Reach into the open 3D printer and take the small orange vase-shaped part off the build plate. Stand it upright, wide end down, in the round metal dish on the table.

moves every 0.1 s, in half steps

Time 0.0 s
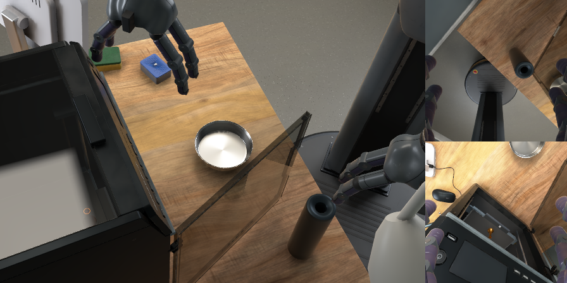C555 R478681419500600500591500460151t522413676i522587676m478587676r478413676e510632519 L583687351500600500409500540151t522588676i522412676m478412676r478588676e685649356

hold
R503502503e500510506
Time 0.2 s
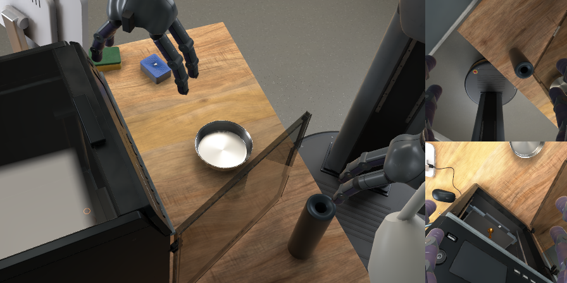C555 R478681419500600500591500460151t522413676i522587676m478587676r478413676e510632519 L583687351500600500409500540151t522588676i522412676m478412676r478588676e685649356

R510508505496502499500e500522513
R518510502494502500500e503524520
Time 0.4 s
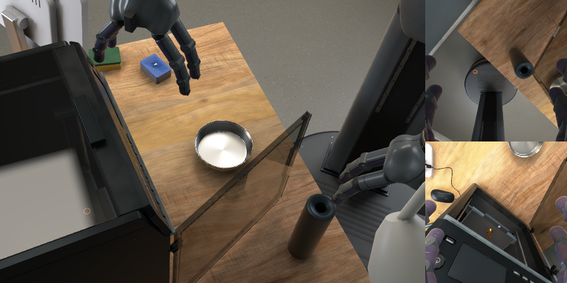C555 R480682419500600498591499459151t522413676i522587676m478587676r478413676e510634520 L583687351500600500409500540151t522588676i522412676m478412676r478588676e685649356

R520508503494500502500e506502517
R519510506496500499500e513480523
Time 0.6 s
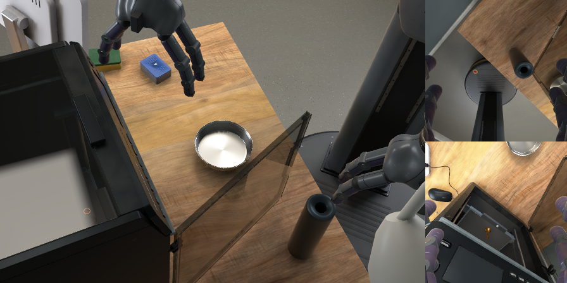C555 R482683420499600496591499459151t522413676i522587676m478587676r478413676e511635522 L583687351500600500409500540151t522588676i522412676m478412676r478588676e685649356

R526518507490502497500e525458538
R535528508484502497500
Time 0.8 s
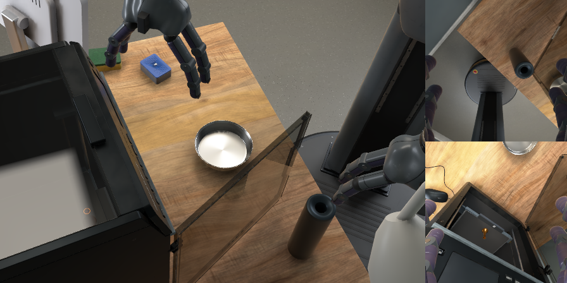C555 R485686420500600492591496458151t522413676i522587676m478587676r478413676e513630526 L583687350500600500409500540151t522588676i522412676m478412676r478588676e685649356

R538530512480502497500
R538538512475504496500t500508500i500492500m500492500r500508500
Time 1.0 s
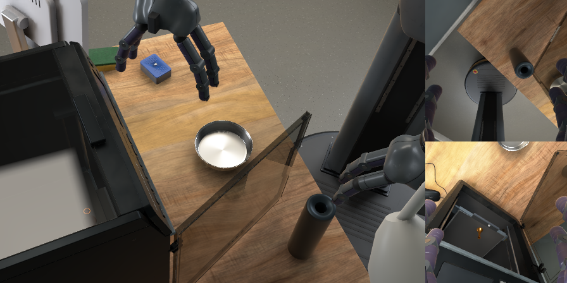C555 R488688421501599486590493458151t522413676i522587676m478587676r478413676e518624532 L583687350500600500409500540151t522588676i522412676m478412676r478588676e685649356

R541550506468504495500t500512500i500488500m500488500r500512500
R537562501464502494500t500511500i500489500m500489500r500511500
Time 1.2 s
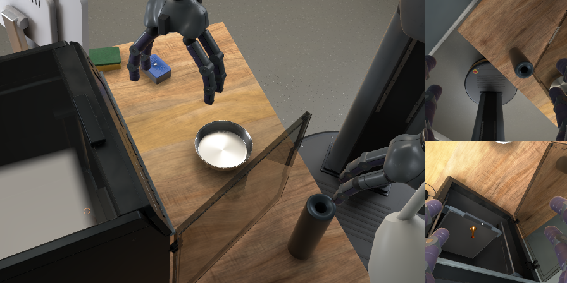C555 R494696421502596471589485458136t522422676i522577676m478577676r478423676e524620539 L584687351500600500409500540151t522588676i522412676m478412676r478588676e685649356

R528566494462500495500t500508500i500489500m500489500r500511500
R515566488462500495500t500505500i500489500m500489500r500511500
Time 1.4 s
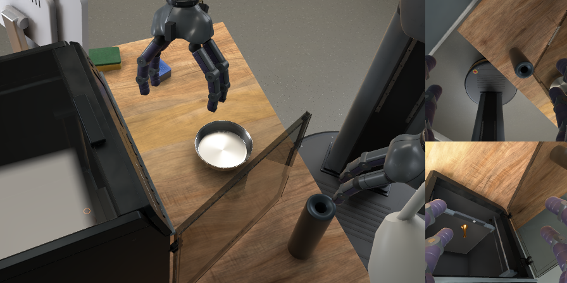C555 R496701420503592461589480460128t522426676i522573676m478573676r478427676e528620544 L584687351500600500409500540151t522588676i522412676m478412676r478588676e685649356

R498566484461500497500t500505500i500489500m500489500r500511500
R485566478461500504500t500506500i500489500m500489500r500511500
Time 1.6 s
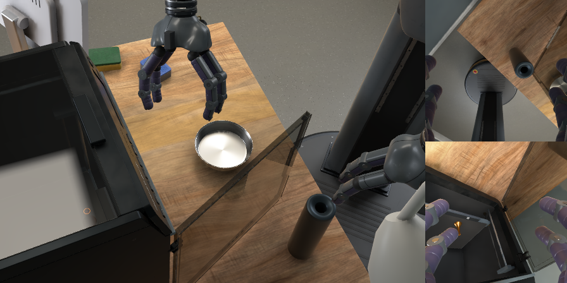C555 R496708418505586448589473463117t522429676i522566676m478566676r478434676e530622547 L584687351500600500409500540151t522588676i522412676m478412676r478588676e685649356

R477564472462502507500t500507500i500489500m500489500r500511500
R468562465464504511500t500508500i500489500m500489500r500511500
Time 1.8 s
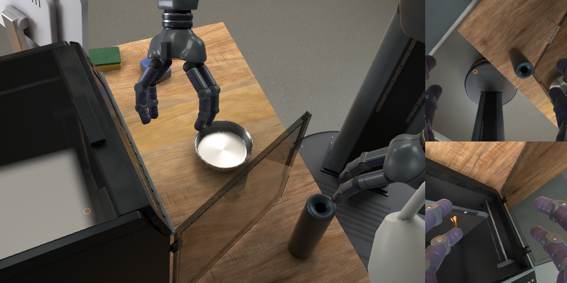C555 R493717413502575434590470467103t522435676i522557676m478557676r478443676e529627549 L583687351500600500409500540151t522588676i522412676m478412676r478588676e685649356

R459558458466508517500t500509500i500489500m500489500r500511500
R453552453472512521500t500509500i500489500m500489500r500511500
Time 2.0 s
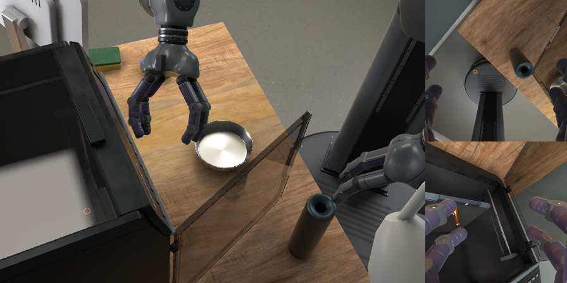C555 R488723408495567426590471468091t522441676i522551676m478551676r478449676e527634549 L583687351500600500409500540151t522588676i522412676m478412676r478588676e685649356

R448544451477516523500t500509500i500488500m500488500r500512500
R446534452482522526500t500509500i500488500m500488500r500512500
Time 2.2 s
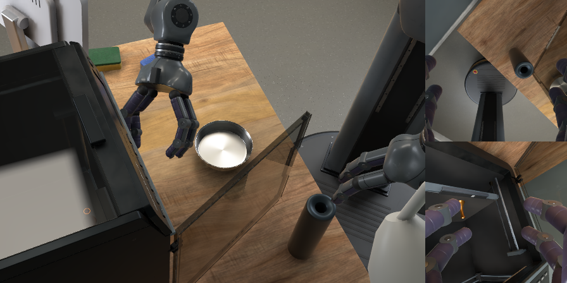C555 R481727403485560421590476464078t522447676i522544676m478544676r478456676e524641546 L583687351500600500409500540151t522588676i522412676m478412676r478588676e685649356

R449526453487526528500t500509500i500488500m500488500r500512500
R451520454491528527500t500511500i500494500m500494500r500506500e460502442
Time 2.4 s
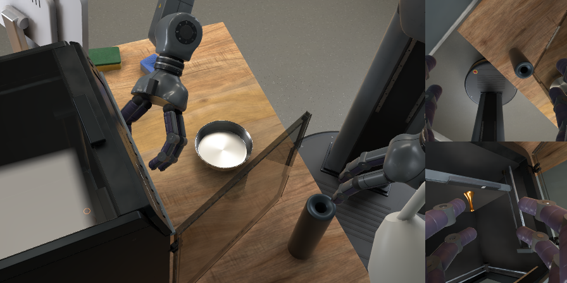C555 R475729397471554421589484457065t522453676i522537676m478537676r478463676e520643542 L583687351500600500409500540151t522588676i522412676m478412676r478588676e685649356

R451516454494530525500t500512500i500495500m500495500r500505500e460508438
R451514454497534522500t500512500
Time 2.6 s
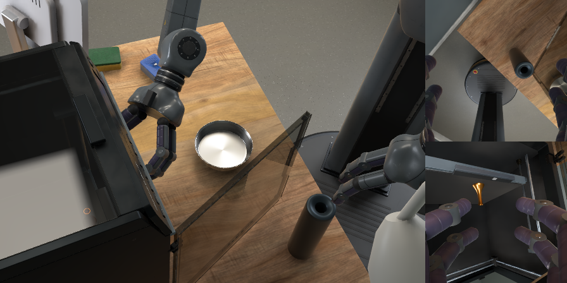C555 R471730393461551423586489450058t522459676i522535676m478535676r478465676e516644535 L583687351500600500409500540151t522588676i522412676m478412676r478588676e685649356

R451512454499536520500t500507498i500486497m500486497r500514497
R457508458500532517500t500503500i500499500m500499500r500501500
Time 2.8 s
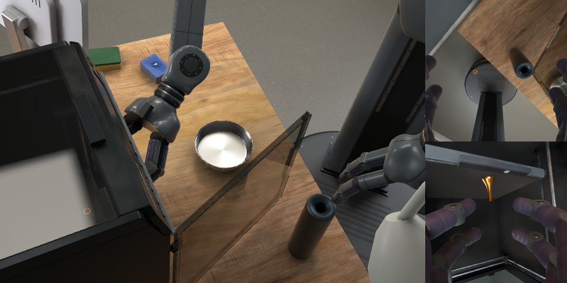C555 R465732389448547429579494439047t522465676i522531676m478531676r478469676e512648528 L583687351500600500409500540151t522588676i522412676m478412676r478588676e685649356

R466504466501526515500t500502500i500502500m500502500r500498500
R478502476502518510500
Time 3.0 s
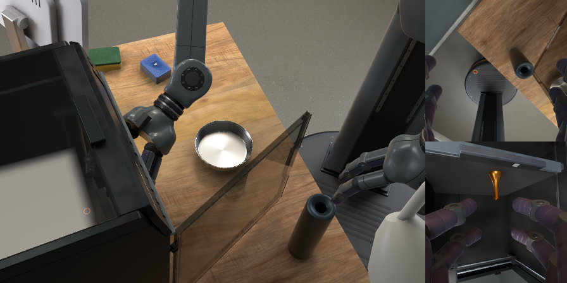C555 R460732385438544435572499431046t522466676i522532676m478532676r478468676e510651522 L583687351500600500409500540151t522588676i522412676m478412676r478588676e685649356

R491500488
hold
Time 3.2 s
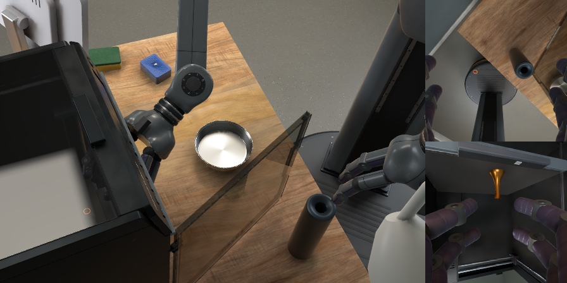C555 R459732384436544436571500429047t522467676i522533676m478533676r478467676e509653520 L583687350500600500409500540151t522588676i522412676m478412676r478588676e685649356

hold
hold
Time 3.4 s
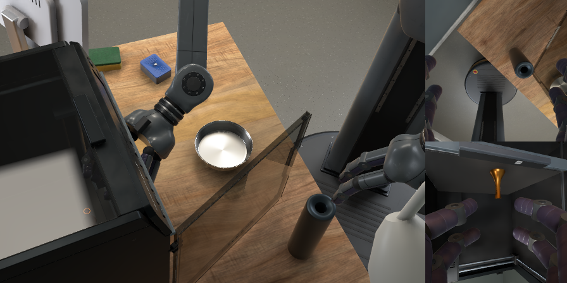C555 R459732384436544437571500429047t522467676i522533676m478533676r478467676e509653520 L583687351500600500409500540151t522588676i522412676m478412676r478588676e685649356

hold
hold
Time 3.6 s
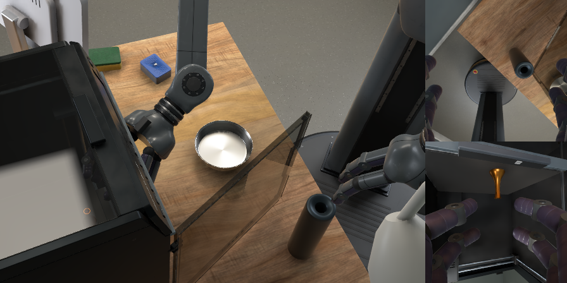C555 R459732384436544437571500429047t522467676i522533676m478533676r478467676e509653520 L583687351500600500409500540151t522588676i522412676m478412676r478588676e685649356

R502500499
hold
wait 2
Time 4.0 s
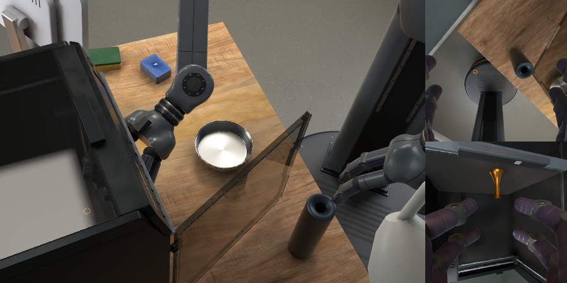C555 R459732384436544437570500429047t522467676i522533676m478533676r478467676e509653520 L583687351500600500409500540151t522588676i522412676m478412676r478588676e685649356

R491508488
R483516476
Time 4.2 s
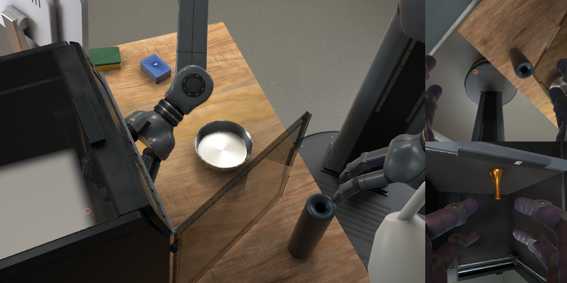C555 R459732383436544437571500429047t522467676i522533676m478533676r478467676e508654519 L583687351500600500409500540151t522588676i522412676m478412676r478588676e685649356

R476522468
R471524466t500504500i500496500m500496500r500504500
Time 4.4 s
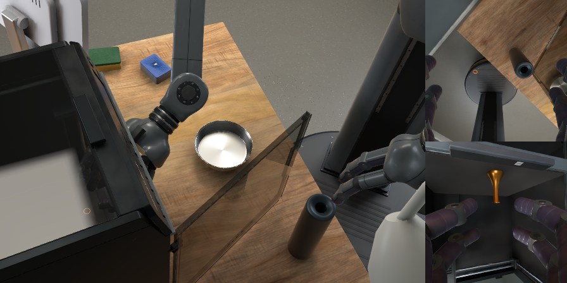C555 R455735379436543436571500429047t522467676i522533676m478533676r478467676e507656515 L583687351500600500409500540151t522588676i522412676m478412676r478588676e685649356

R474522471t500505500i500495500m500495500r500505500
R482516479t500505500i500495500m500495500r500505500
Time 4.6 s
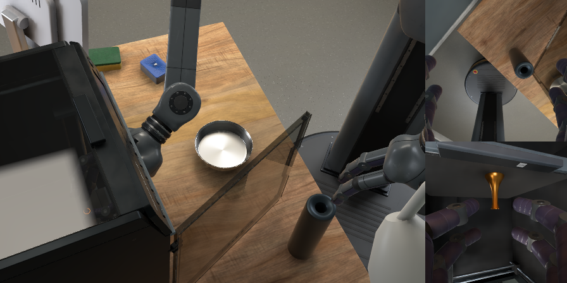C555 R452738376436544436571500429041t522470676i522530676m478530676r478470676e507659511 L583687351500600500409500540151t522588676i522412676m478412676r478588676e685649356

R486510484t500505500i500495500m500495500r500505500
R489508487t500505500i500495500m500495500r500505500
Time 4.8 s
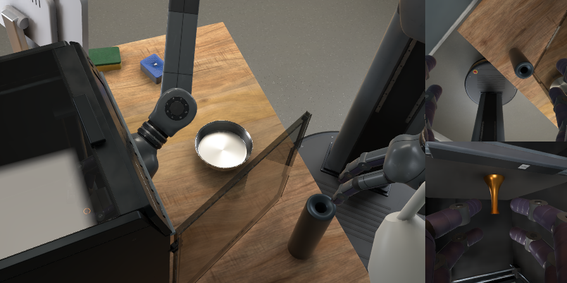C555 R451739374436543436571500429037t522472676i522528676m478528676r478472676e506660509 L583687351500600500409500540151t522588676i522412676m478412676r478588676e685649356

R493504494t500504499i500495499m500495499r500505499
Rt500514495i500480493m500480493r500520493
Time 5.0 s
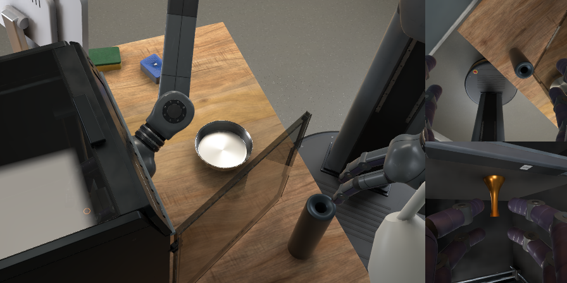C555 R450740373436544437571500429029t522476676i522524676m478524676r478476676e506661508 L583687351500600500409500540151t522588676i522412676m478412676r478588676e685649356

R502500499t500504499i500494498m500494498r500506498
Rt500496502i500504502m500504502r500496502
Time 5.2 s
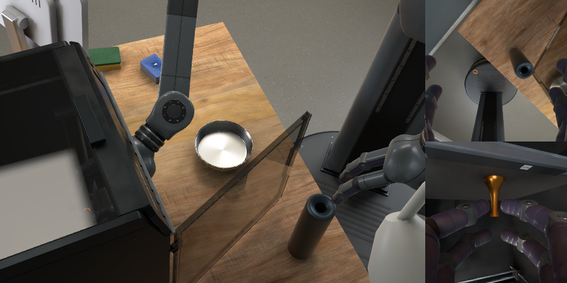C555 R450740373436544436571500429010t522484673i522514672m478514672r478486672e506661508 L583687351500600500409500540151t522588676i522412676m478412676r478588676e685649356

Rt500492503
hold
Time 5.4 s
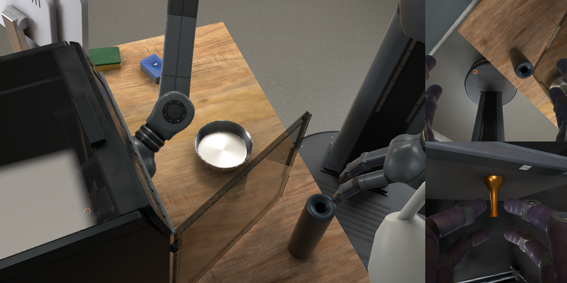C555 R450740373436544436571500429025t522477676i522521675m478521675r478479675e506661508 L583687351500600500409500540151t522588676i522412676m478412676r478588676e685649356

hold
hold
R501498502
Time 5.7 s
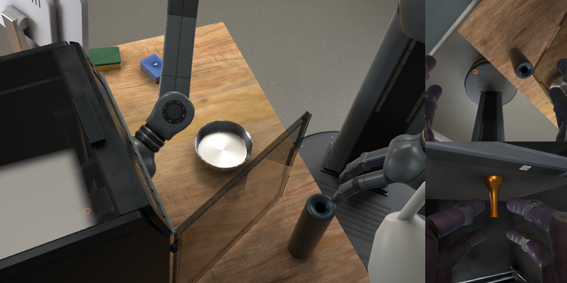C555 R450740373436544437571500429028t522476676i522523676m478523676r478477676e506661508 L583687351500600500409500540151t522588676i522412676m478412676r478588676e685649356

hold
hold
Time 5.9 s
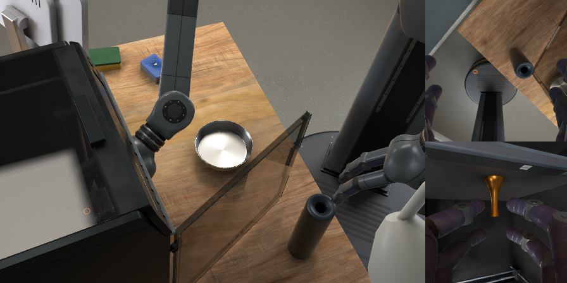C555 R450740373436544436571500429028t522476676i522523676m478523676r478477676e506660508 L583687351500600500409500540151t522588676i522412676m478412676r478588676e685649356

hold
R500500500501498497500t500505500i500495500m500495500r500505500
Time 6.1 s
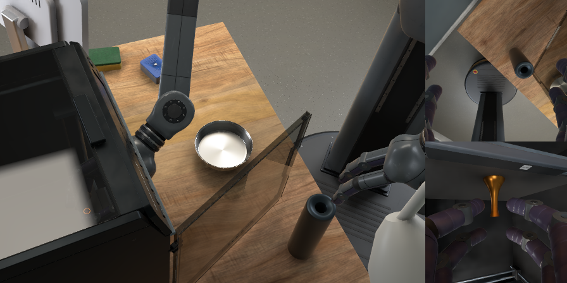C555 R450740373436544436571500429028t522476676i522523676m478523676r478477676e506660508 L583687351500600500409500540151t522588676i522412676m478412676r478588676e685649356

R498500501
R498500501t500505500i500495500m500495500r500505500
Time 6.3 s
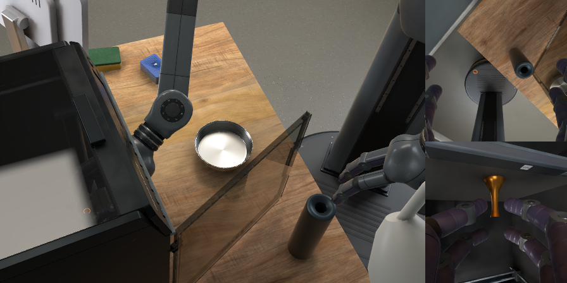C555 R450740373437545436571500430021t522480676i522520676m478520676r478480676e506660508 L583687351500600500409500540151t522588676i522412676m478412676r478588676e685649356

Rt500505500i500495500m500495500r500505500
Rt500505500i500495500m500495500r500505500
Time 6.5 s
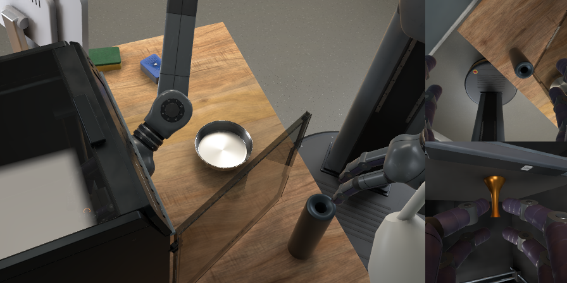C555 R449740373437545436571499430014t522484676i522517676m478517676r478483676e506660508 L583687351500600500409500540151t522588676i522412676m478412676r478588676e685649356

Rt500505500i500495500m500495500r500505500
Rt500505500i500495500m500495500r500505500
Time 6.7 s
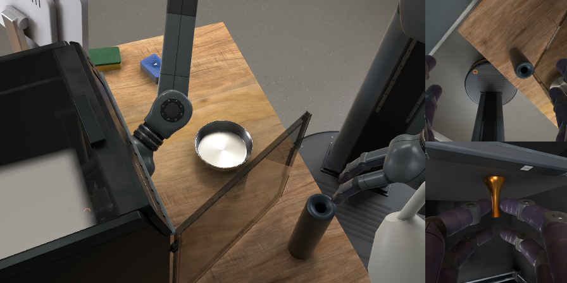C555 R449741373437545436571500430009t522486676i522514676m478514676r478485676e506660508 L583687351500600500409500540151t522588676i522412676m478412676r478588676e685649356

Rt500505500i500495500m500495500r500505500
Rt500500499i500499500m500495500r500505500
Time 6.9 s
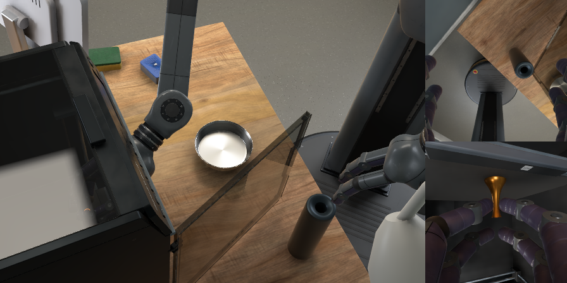C555 R450740373437545436571499430006t522488676i522513677m478511676r478489676e506660508 L583687351500600500409500540151t522588676i522412676m478412676r478588676e685649356

R502498499t500499500m500495500r500505500
R500492500t500503499i500496498m500499499r500501499
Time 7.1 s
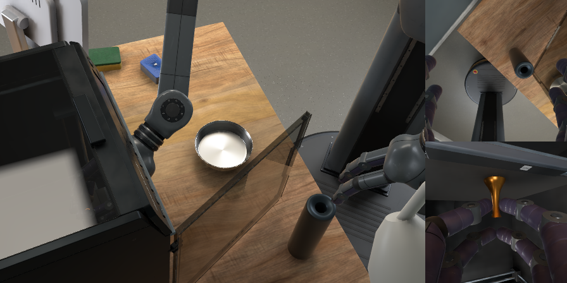C555 R450740373437545436571500430007t522487676i522513677m478509676r478491676e506660508 L583687351500600500409500540151t522588676i522412676m478412676r478588676e685649356

R500482500i500496499
R500472500i500497499
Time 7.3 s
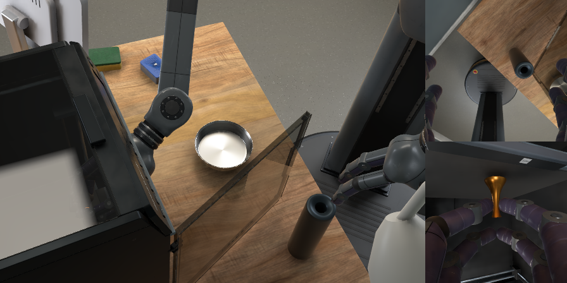C555 R450738373437545436571499430005t522489676i522513677m478509675r478491675e506660509 L583687351500600500409500540151t522588676i522412676m478412676r478588676e685649356

R500468500
R500478500i500496499
